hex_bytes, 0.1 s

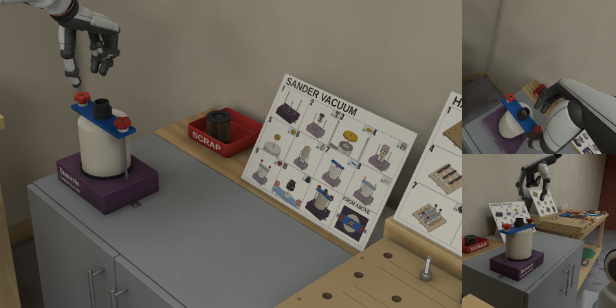R -323 764 1633, 0 100 0, 51 0 86, 59, tips 21 26 176, 34 106 178, 9 106 177, -14 57 94, -30 55 85. Base. Camera 1114, 1 51 86, 100 -1 0

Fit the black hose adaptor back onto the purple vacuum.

done
